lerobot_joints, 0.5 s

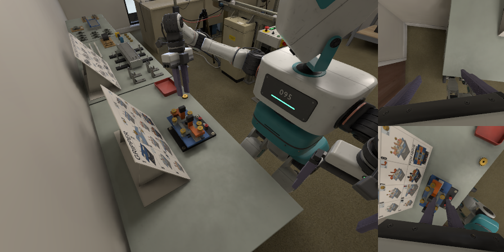R joints 104 69 -69 105 115 -108 118, 393 -302 189, 6 26 -96, -95 -28 -14, 30. L joints 136 62 -100 112 -58 110 -113, 346 293 207, 0 0 -100, 23 -97 0, 128. Torso joints 264. Base. Camera 684 266 651, -32 -60 -73, -85 52 -5
{"right_j1.pos": 104.3, "right_j2.pos": 68.7, "right_j3.pos": -69.0, "right_j4.pos": 104.9, "right_j5.pos": 115.0, "right_j6.pos": -108.1, "right_j7.pos": 118.0, "right_grip.pos": 24, "left_j1.pos": 136.2, "left_j2.pos": 62.0, "left_j3.pos": -100.4, "left_j4.pos": 111.7, "left_j5.pos": -58.1, "left_j6.pos": 110.0, "left_j7.pos": -113.4, "left_grip.pos": 100, "t1.pos": 263.9, "forward.pos": 0.0, "left.pos": 0.0, "turn_left.pos": 0.0}

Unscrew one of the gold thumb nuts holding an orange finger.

{"right_j1.pos": 121.3, "right_j2.pos": 55.9, "right_j3.pos": -92.0, "right_j4.pos": 93.7, "right_j5.pos": 113.8, "right_j6.pos": -108.6, "right_j7.pos": 138.9, "right_grip.pos": 24, "left_j1.pos": 136.2, "left_j2.pos": 62.0, "left_j3.pos": -100.3, "left_j4.pos": 111.5, "left_j5.pos": -58.0, "left_j6.pos": 110.0, "left_j7.pos": -113.4, "left_grip.pos": 100, "t1.pos": 263.2, "forward.pos": -0.2, "left.pos": 0.0, "turn_left.pos": 0.0}
